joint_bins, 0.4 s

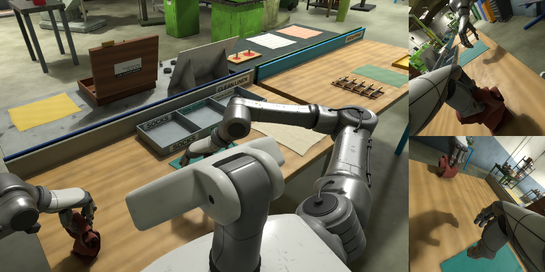R joints 64 72 -54 118 -93 58 -172, 512 -150 113, 0 0 -100, 61 79 0, 59, tips 12 13 134, 25 88 136, 7 88 135, -12 89 131. L joints 47 83 -41 140 94 -52 -2, 477 210 105, 2 -5 -100, -35 93 -5, 10, tips 15 -30 135, 25 -56 136, 6 -57 136, -12 -53 132. Torso joints 654. Base. Camera -125 123 755, 74 -34 -58, -43 -90 -1

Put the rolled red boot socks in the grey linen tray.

128 128 128 128 128 128 128 146 128 128 128 128 128 128 128 128 128 128 128 128 122 137 141 132 130 151 139 0 128 128 128 128 128 128 128 129 128 128 128 128 128 128 128 128
